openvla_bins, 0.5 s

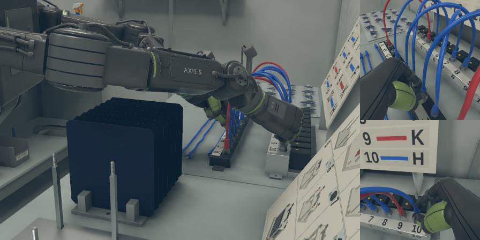R 235 31 897, 22 53 82, 93 15 -34, 0, tips 15 37 123, 17 56 125, 7 45 63, -10 43 56, -22 41 51. L 129 16 1019, 48 88 -2, -53 27 -80, 0, tips 15 -39 124, 16 -58 126, 7 -45 63, -10 -43 56, -22 -42 51. Base. Camera 391, 2 -95 -31

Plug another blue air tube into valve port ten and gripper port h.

128 134 130 128 128 128 1 128 128 128 128 127 127 128 128 128 128 128 128 128 128 128 128 134 130 128 128 128 0 128 131 129 127 126 130 128 128 127 128 128 128 128 128 128 128 128 128
